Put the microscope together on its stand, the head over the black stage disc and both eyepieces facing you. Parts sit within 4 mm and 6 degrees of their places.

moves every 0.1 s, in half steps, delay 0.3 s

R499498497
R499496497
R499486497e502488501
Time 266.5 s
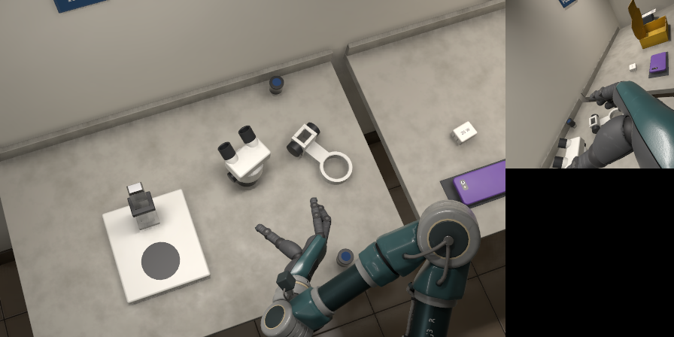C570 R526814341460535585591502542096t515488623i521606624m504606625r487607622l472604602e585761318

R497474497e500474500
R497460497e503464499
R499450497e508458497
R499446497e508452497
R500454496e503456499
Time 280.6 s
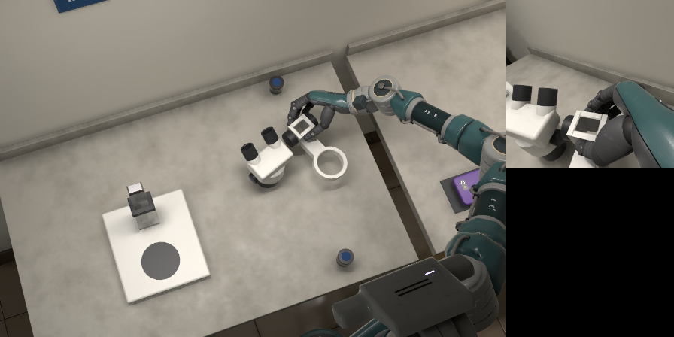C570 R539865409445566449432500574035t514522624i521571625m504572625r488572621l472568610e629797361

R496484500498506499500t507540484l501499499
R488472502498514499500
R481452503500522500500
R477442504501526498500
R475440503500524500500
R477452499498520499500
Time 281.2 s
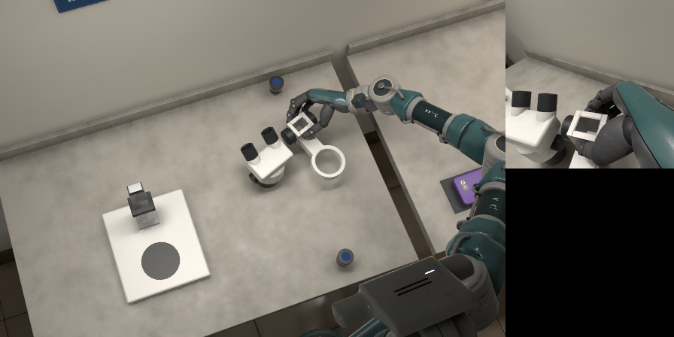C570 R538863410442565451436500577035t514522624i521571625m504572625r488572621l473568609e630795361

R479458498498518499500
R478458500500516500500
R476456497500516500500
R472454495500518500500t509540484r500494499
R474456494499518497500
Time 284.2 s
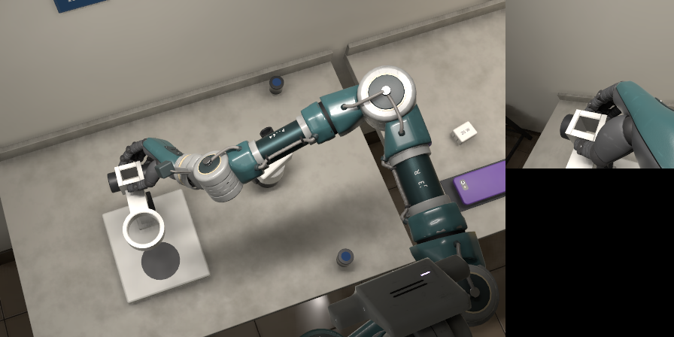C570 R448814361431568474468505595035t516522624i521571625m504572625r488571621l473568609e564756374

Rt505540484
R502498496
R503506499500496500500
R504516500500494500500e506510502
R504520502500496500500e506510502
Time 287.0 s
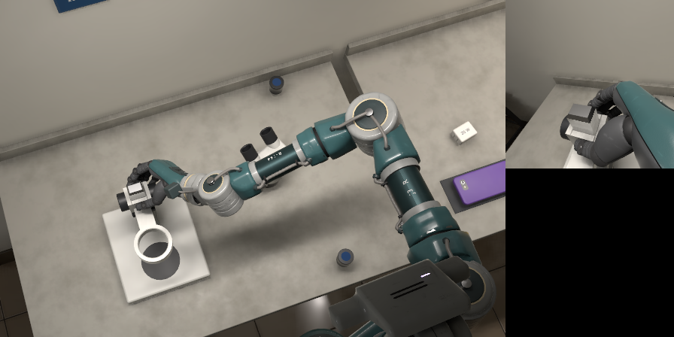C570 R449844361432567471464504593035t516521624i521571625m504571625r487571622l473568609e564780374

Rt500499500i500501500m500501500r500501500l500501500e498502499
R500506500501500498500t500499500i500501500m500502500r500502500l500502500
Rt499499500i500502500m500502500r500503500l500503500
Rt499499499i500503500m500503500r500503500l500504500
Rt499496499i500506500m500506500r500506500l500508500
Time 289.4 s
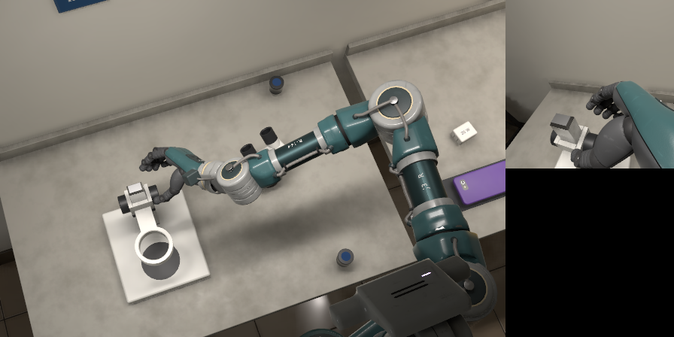C570 R458833365432567471464503593062t515508624i521585625m504585625r487586622l473587610e574773377

R499482497
hold
hold
R500498496
hold
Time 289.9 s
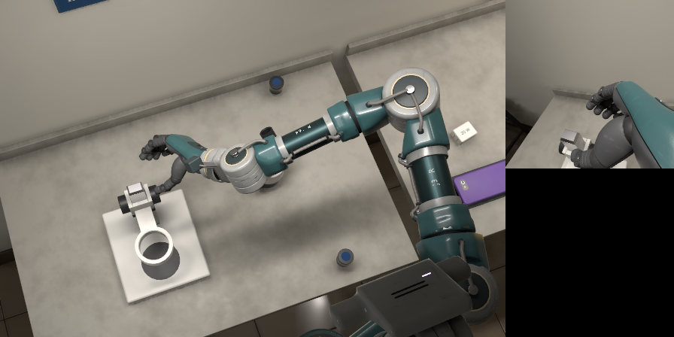C570 R459820366432567471464504593062t515508624i521585625m504585625r487586622l473587610e577764378

hold
B500503498
B500509492
B500519483
B501530474
B502540466
B503548460
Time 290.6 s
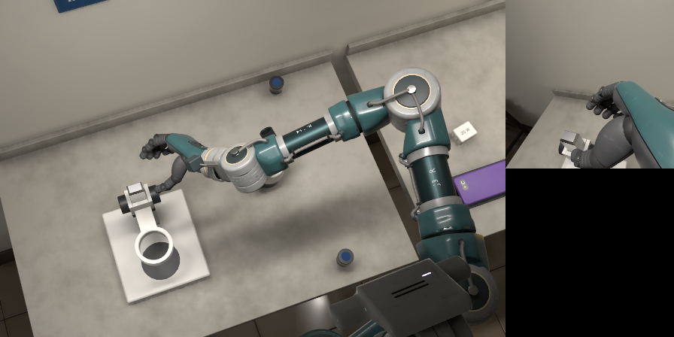C570 R459820366432567471464504593062t515508624i521585625m504585625r487586622l473587610e577763377

B503555454
B503560449
B504564444
B505566443
B505567442
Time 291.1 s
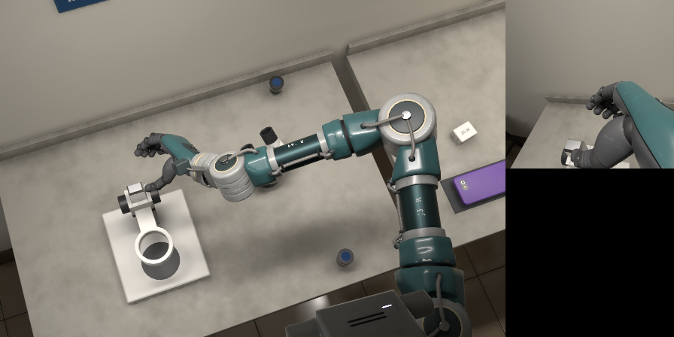C570 R455820367429567480476504597062t515508624i521585625m504585625r487586622l473587610e573763363

B505566443
B504563445
B504558450
B503552455
B503546460
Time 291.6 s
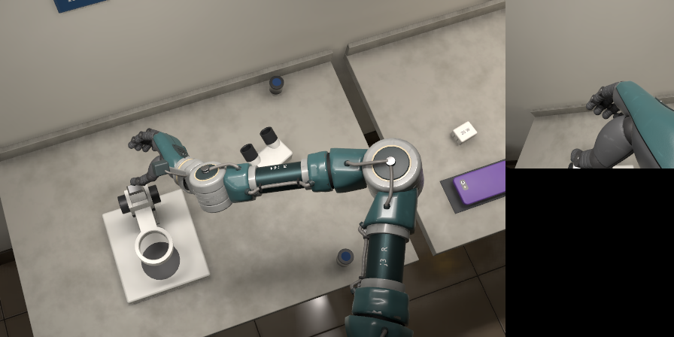C570 R450820371426567495497504600062t515508624i521585625m504585625r487586622l473587610e564764342

B502538467
B501528476
B500518485
B500508493
hold
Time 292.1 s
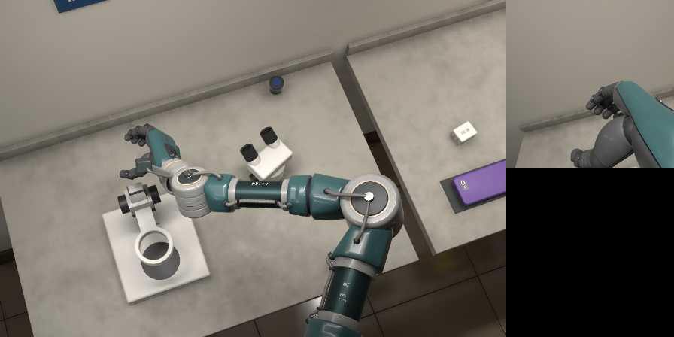C570 R446820374427567507513504599062t515508624i521585625m504585625r487586622l473587610e555764328

hold
hold
hold
hold
hold
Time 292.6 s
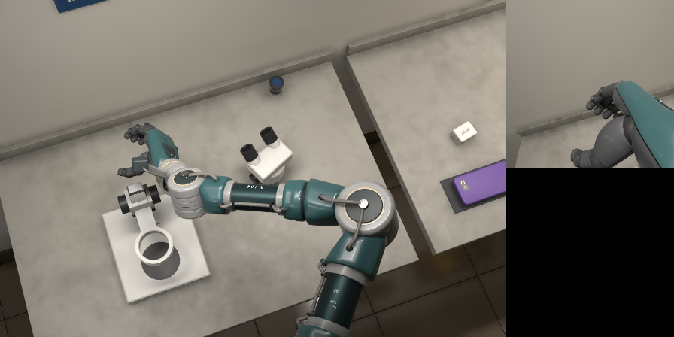C570 R446820375427567509516504599062t515508624i521585625m504585625r487586622l473587610e553763325

hold
hold
R511500500499506497500t500496500i500505500m500505500r500505500l500505498
R526502504500512496500t500490500i500510500m500510500r500510500l500509497
R546504508498520495500
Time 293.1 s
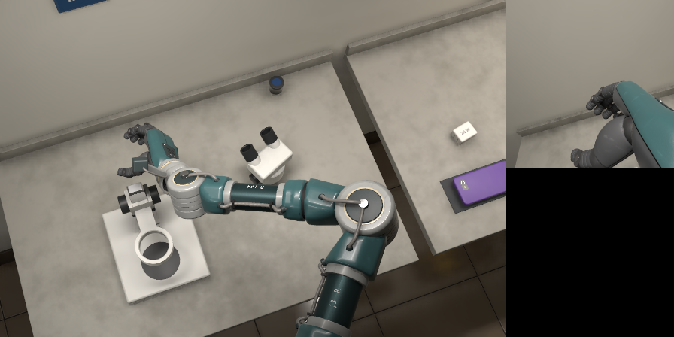C570 R446820375427567509516504599062t515508624i521585625m504585625r487586622l473587610e553763325

R562508512497528492500e519492490
R570508513494534489500
R573508512494536489500
R571510512494536489500
R567512510492536488500e510492496
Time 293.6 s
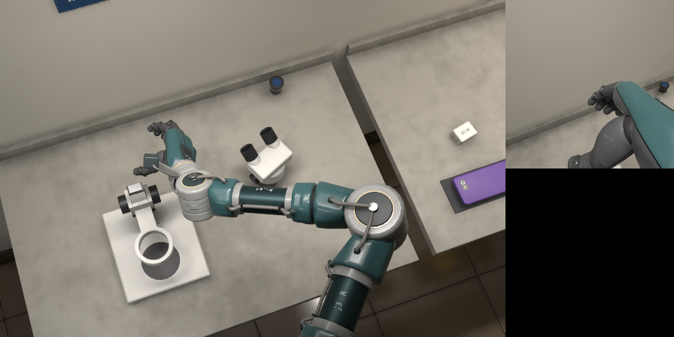C570 R457821378433571520533504594081t515499624i521595626m504595625r487595622l472596607e556763324

R565512509491536490500e501488498
R562512508491536490500
R561512505489536491500
R558508506489536491500
R554512505490536492500e499498502
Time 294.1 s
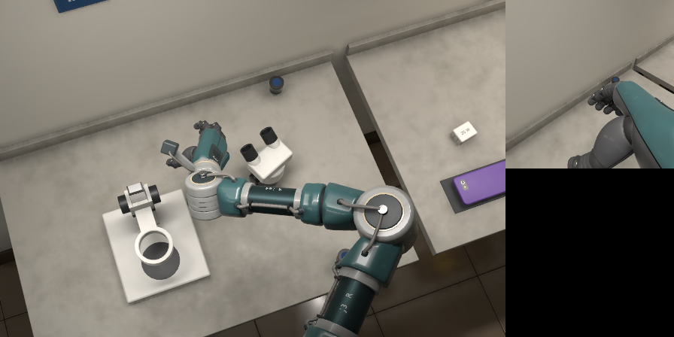C570 R476825382449579534562506578082t515498624i521595626m504595625r487596622l473596607e560760322

R550514503490534494500e492496503
R549514503488534493500
R548514504487536495500
R544512503487536495500
R542514502486536497500
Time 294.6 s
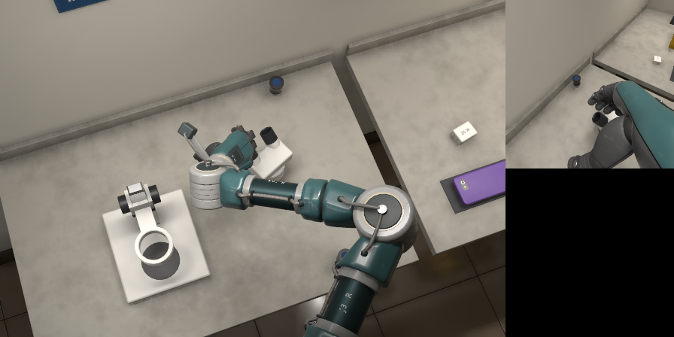C570 R492829384466586539584508554082t515498624i521595626m504595625r487596622l473596607e559760322

R538514502486536497500
R536516502486536498500
R534516501486534498500e486508507
R533514503487534499500e484506508
R532516502487536501500
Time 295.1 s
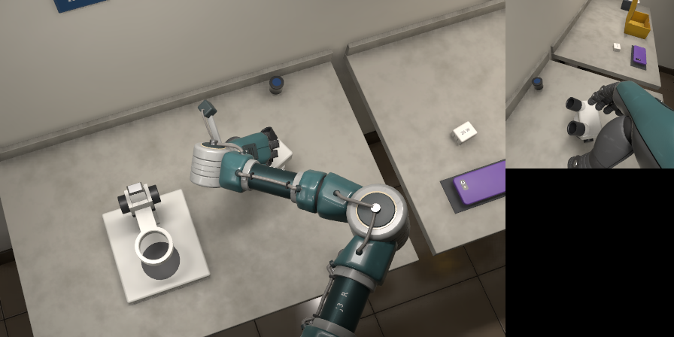C570 R505833385482592536597510522082t515498624i521595626m504595625r487596622l473596607e557762323

R528518501487536501500
R527516502486534503500
R524516503488534504500
R523516503488534504500
R519518501487536505500
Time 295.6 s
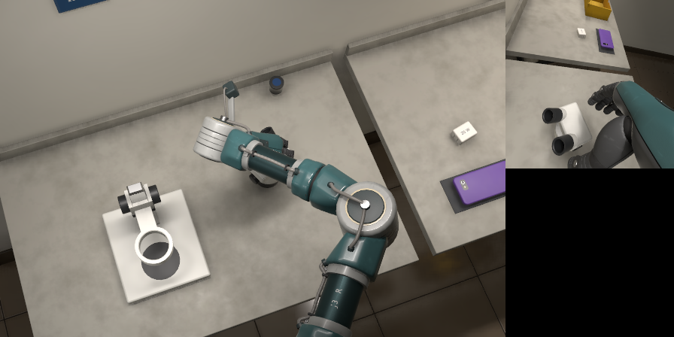C570 R514838386492596528599511489082t515498624i521595626m504595625r487596622l473596607e553765325

R517518500489536506500
R515518500489534506500
R514518502488534508500e475514507
R512518503488534508500
R507516503490534509500
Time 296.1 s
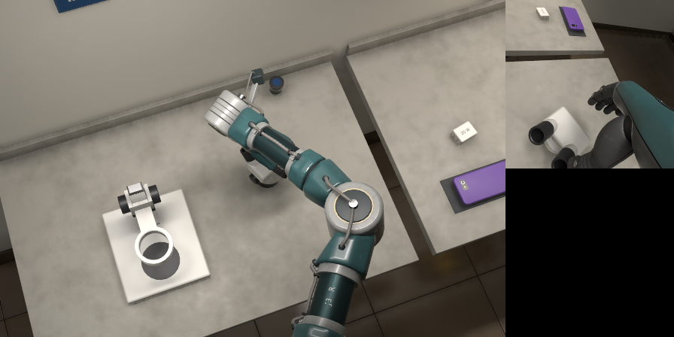C570 R520843386495598519589513457082t515498624i521595626m504595625r487596622l473596607e549770327

R506516500492530510500
R505512498495524507500
R503508497496516505500
hold
hold
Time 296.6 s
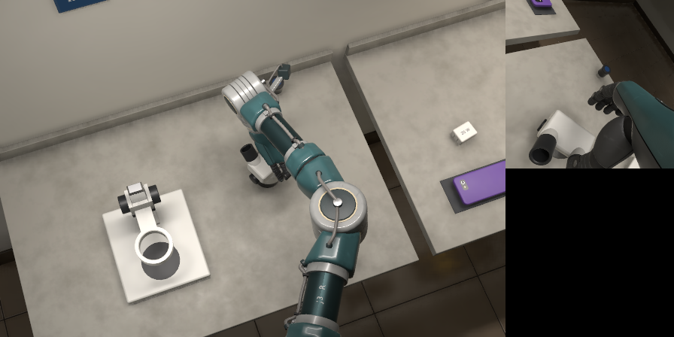C570 R523848387491599511571514431082t515498624i521595626m504595625r487596622l473596607e543775328

R497500497
hold
R499502497
R496510500
R491524501
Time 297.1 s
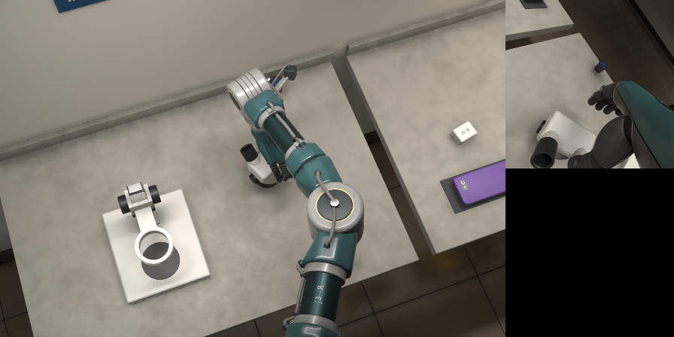C570 R523849387490599510568514428082t515498624i521595626m504595625r487596622l473596607e542776329

R488532502
R488536502
R491540501
R493542501500500500500
R493540501
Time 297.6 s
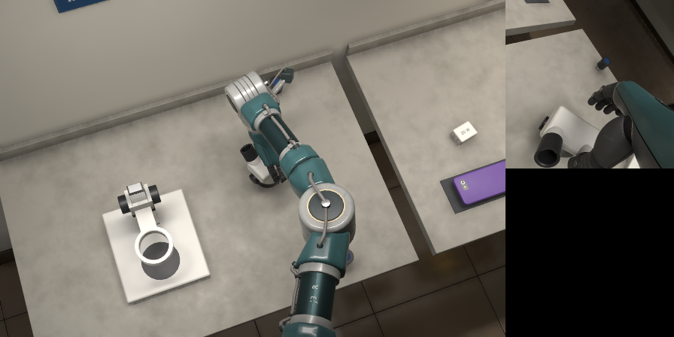C570 R522854388490599510568514428082t515498624i521595626m504595625r487596622l473596607e539779329

R493534501
R496520498
hold
hold
hold
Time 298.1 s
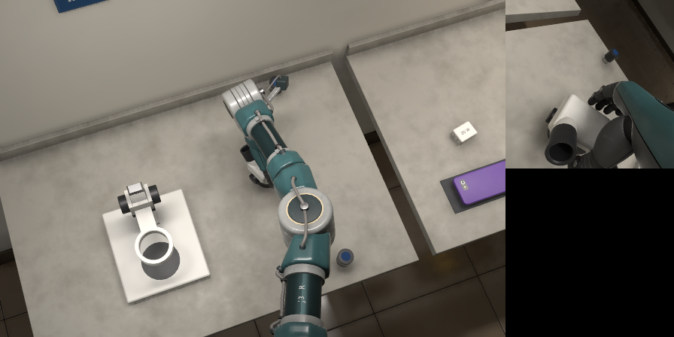C570 R520865389490599509568513428082t515498624i521595626m504595625r487596622l473596607e531786329

hold
hold
R498496495
hold
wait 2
R500496496501500498500
